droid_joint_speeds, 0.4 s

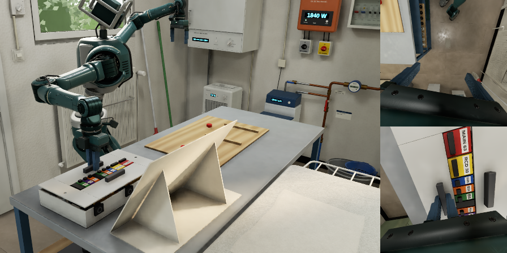R joints 101 137 -96 88 -98 91 -96, 25 -694 86, 0 0 -100, 74 -67 0, 14. L joints 139 51 -114 81 -63 110 -117, 447 342 392, 0 0 -100, -57 82 0, 110. Torso joints 420. Base. Camera 156 -1805 624, 16 93 -34, 99 -16 4

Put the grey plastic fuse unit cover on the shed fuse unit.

[0.01, 0.00, -0.03, -0.01, 0.00, -0.02, 0.00, 1.00, 0.00, 0.00, 0.00, 0.00, 0.00, 0.00, 0.00, 0.00, 0.000, 0.000, 0.000, 0.000]
